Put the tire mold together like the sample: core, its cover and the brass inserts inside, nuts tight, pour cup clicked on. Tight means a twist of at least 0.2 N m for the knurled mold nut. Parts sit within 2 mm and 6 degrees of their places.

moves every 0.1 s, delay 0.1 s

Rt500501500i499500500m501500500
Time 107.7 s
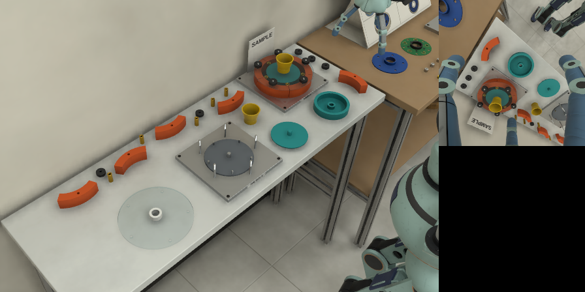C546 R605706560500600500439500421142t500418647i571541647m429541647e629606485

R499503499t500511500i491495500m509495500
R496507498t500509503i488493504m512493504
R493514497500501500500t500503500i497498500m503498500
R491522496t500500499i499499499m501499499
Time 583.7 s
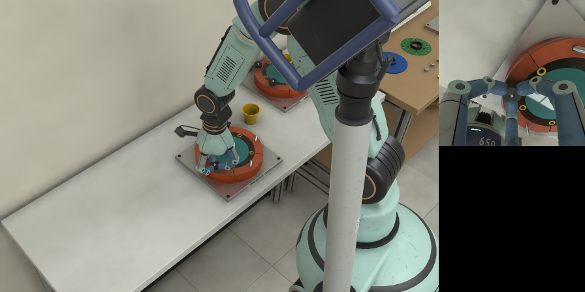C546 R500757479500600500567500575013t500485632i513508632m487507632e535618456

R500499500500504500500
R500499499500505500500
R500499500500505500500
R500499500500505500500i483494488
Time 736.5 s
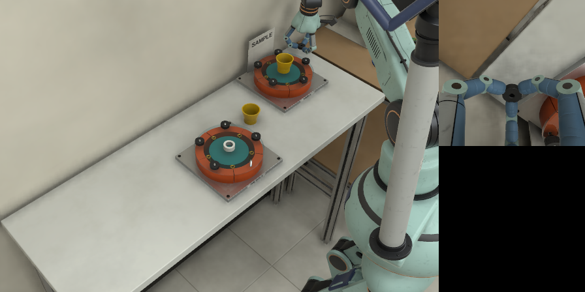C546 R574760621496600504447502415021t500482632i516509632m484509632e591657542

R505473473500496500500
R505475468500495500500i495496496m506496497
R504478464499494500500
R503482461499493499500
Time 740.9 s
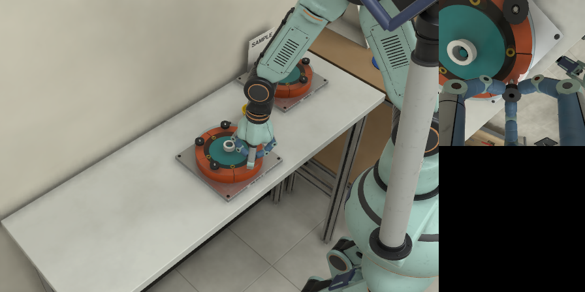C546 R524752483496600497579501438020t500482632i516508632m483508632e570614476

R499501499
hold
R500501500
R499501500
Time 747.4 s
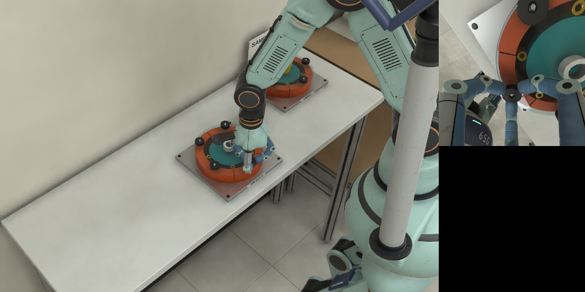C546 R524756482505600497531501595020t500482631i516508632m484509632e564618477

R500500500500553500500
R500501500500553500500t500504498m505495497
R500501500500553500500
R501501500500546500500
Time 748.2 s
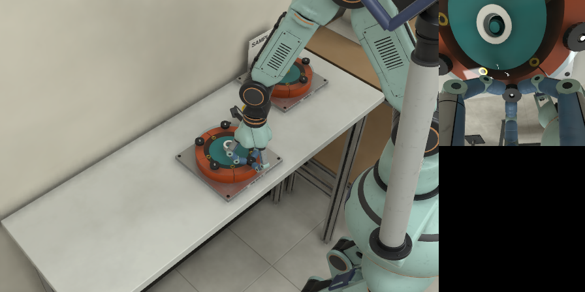C546 R524756482499600495600502502021t500482631i517508632m484508632e566617477

R500501500t500504498i495498498m504496497
Rt500502499i498499499m502498499
Rt500499500i501500500m499500500
Rt500497500i502501500m498501500
Rt500495500i504502500m496502500
Rt500494500i505504500m495503500
Rt500496501
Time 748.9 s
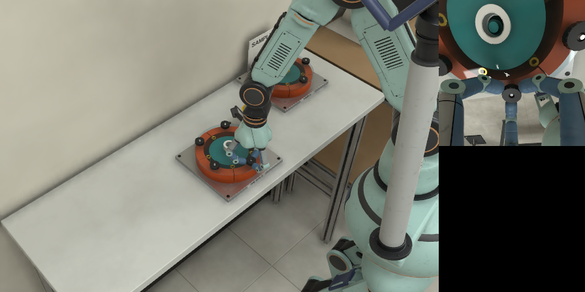C546 R524756482499600495600501502026t500479632i519509632m482509632e566617478

Ri502503501
Rm499501501
R500500500501493500500
R500500500501481500500m500501500
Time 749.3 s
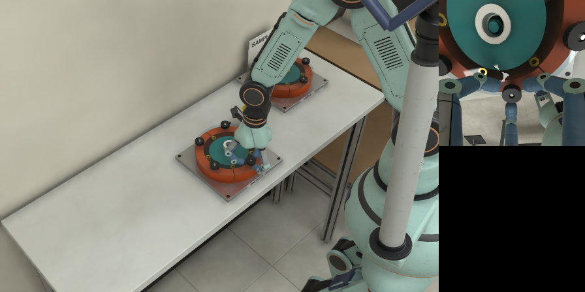C546 R524756482499600495600501502035t500475632i522513632m478512632e565617478

R499499500501467500500
R499499500501455500500
R500500500501449500500
R500500500501447500500
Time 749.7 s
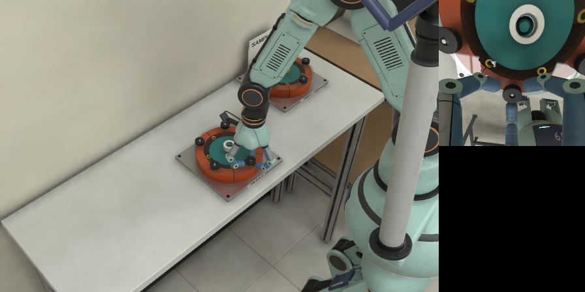C546 R524756482501600496588501547035t500475633i522513633m478513632e565617477

R500500499501446500500
R500500499500447500500
R500500500500447501500
R500500500500446501500
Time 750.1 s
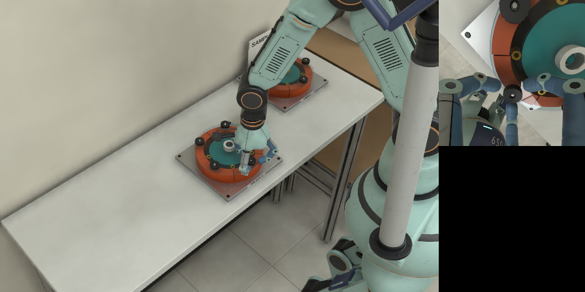C546 R524756482503600499528500596035t500475633i522513633m478513632e564617476

R500500500500447501500
R500500499500447501500
R500500500500446501500
R500500500499447500500
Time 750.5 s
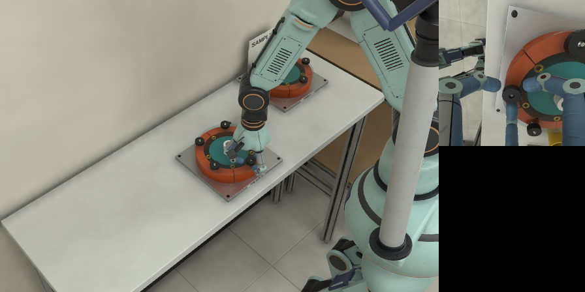C546 R523756482501600501450500587035t500475633i522513633m478513632e565617476

R500500500499447500500
R500500500499447501500
R500500500500447501500
R500500500500447500500
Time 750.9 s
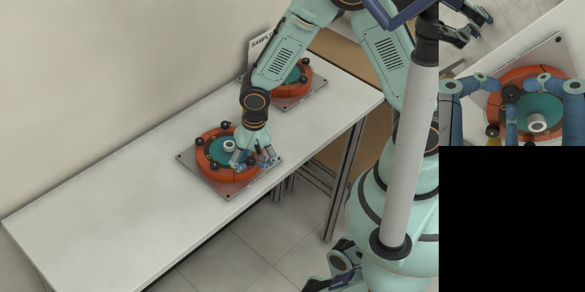C546 R523756482500600500403500524035t500475633i522513633m478513632e565617476

R500500500500447500500
R500500500500447500500
R500500500500447500500
R500500500500447500500
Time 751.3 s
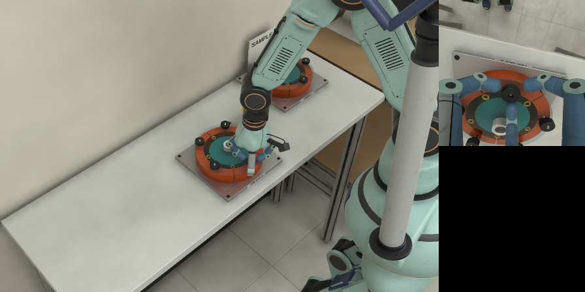C546 R524756482500600500415500447035t500475633i522513633m478513632e565617476

R500500500500446500500
R500500500500446500500
R500500500501447500500
R501500500501447500500
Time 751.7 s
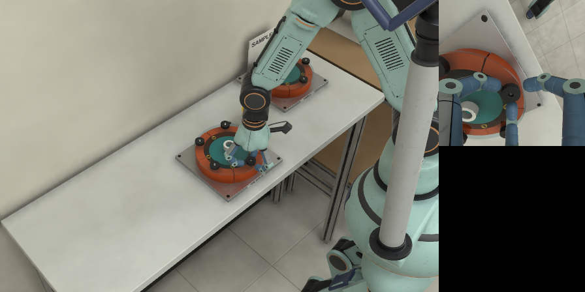C546 R524756482500600499479499402035t500475633i522513633m478513632e565617476

R501500500500447500500
R500500500500447500500
R500500500500455500500
R500500500500466500500
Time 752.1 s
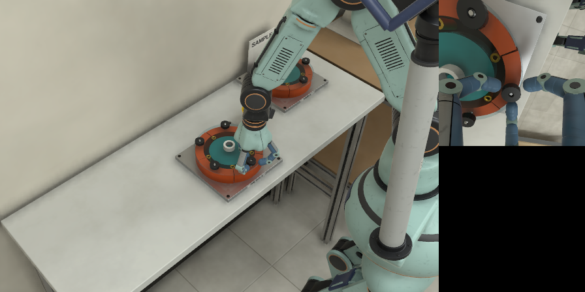C546 R524756482500600500556500417035t500475633i522513633m478513632e565617476

R500500500500480500500
R500500500500492500500
hold
hold
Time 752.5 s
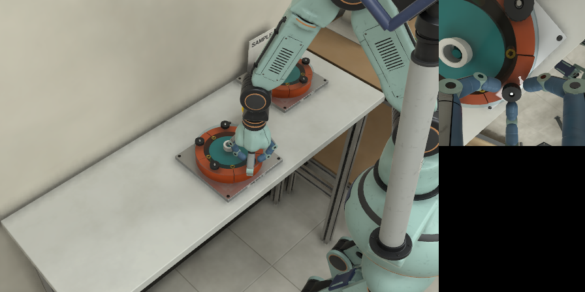C546 R524756482500600500580500440035t500475633i522513633m478513632e565617476

Rt500508500i493496500m507496500
Rt500512500i489494500m510494500
Rt500511500i489494500m510494500
Rt500498499i500500498m500500499
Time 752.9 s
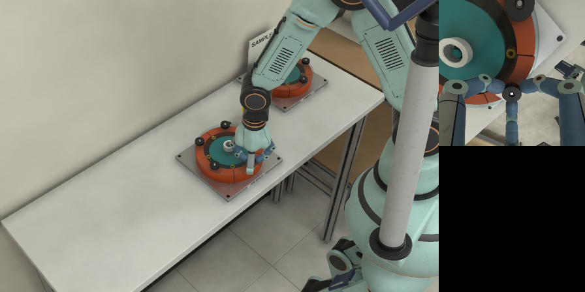C546 R524756482500600500580500440022t500481634i517510634m484509633e565617476

Rt500499497i498498495m501500497
Rt500502496i495496494m504498495
hold
Rt500505498i493496497m505497498
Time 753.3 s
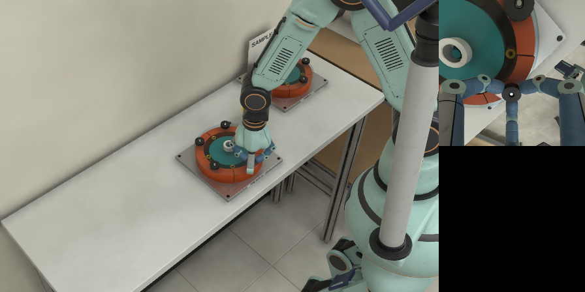C546 R524756482500600500580500440022t500480632i517510632m485509631e565617476

Rt500505498
hold
R500499500500504500500
R500500500500514500500
R499500500500525500500i493495496m504497497
R499500500500539500500
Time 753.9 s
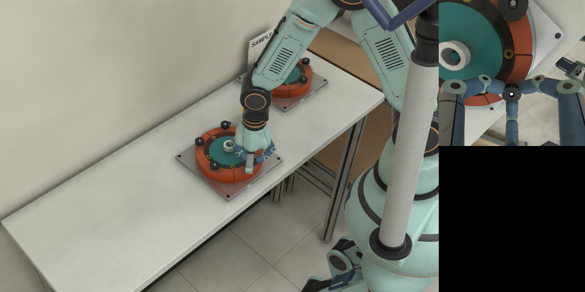C546 R524756482500600500574500433021t500481632i516509632m485509632e565617476

R500500500500549500500
R500500500500553500500
R500500501500553500500
R500500501500554500500
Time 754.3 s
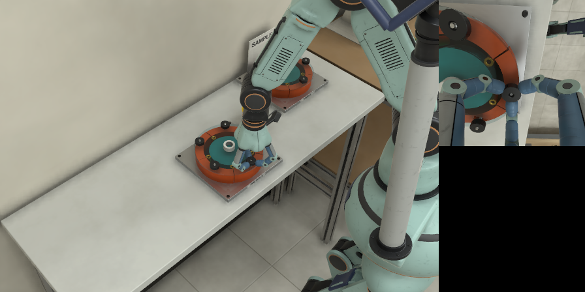C546 R524756482500600500517500401021t500481632i516509632m485509631e565617476

R500500500500553500500
R500500500500554500500
R500500500500553500500
R500499500500554500500
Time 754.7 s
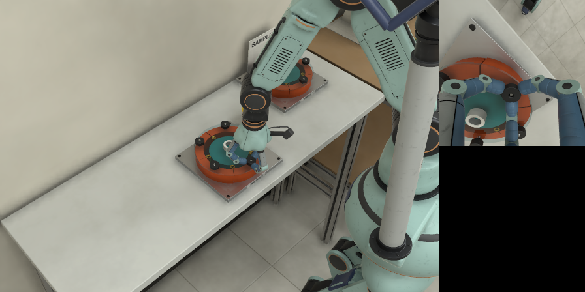C546 R523756482500600500440500420021t500481632i516509632m485509631e565617476

R501499500500553500500
R501500500500554500500
R501500499500554500500
R501500499500553500500
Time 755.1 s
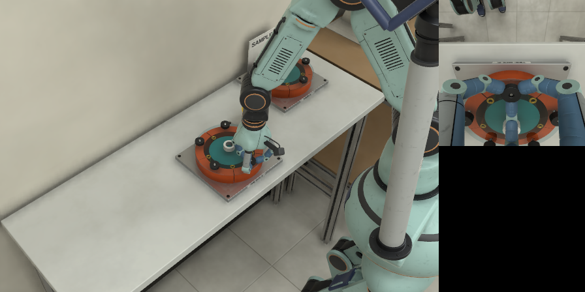C546 R523756482500600500401500487021t500481632i516509632m484509632e565617476

R501500500500554500500i495495496m505496497
R501500500500553500500
R500499499500554500500
R500500499500554500500
